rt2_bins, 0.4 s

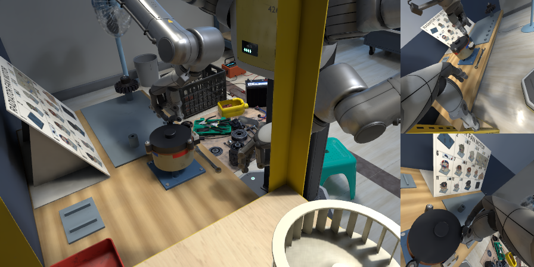R 489 -21 110, 0 0 -100, 31 -95 0, 0, tips 18 41 123, 20 60 124, 7 49 68, -11 46 60. L 428 265 68, 0 0 -100, -56 83 0, 104, tips 9 10 133, 26 -112 134, 7 -112 135, -11 -43 71. Base. Camera 901 583 553, -53 -63 -56, -72 69 -8

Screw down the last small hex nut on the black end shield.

0 128 129 128 129 127 84 255 128 128 128 128 128 128 128 128 128 128 128 128 128 128 128 128 128 128 1 128 128 128 128 128 128 128 128 128 128 128 128 128 128 128
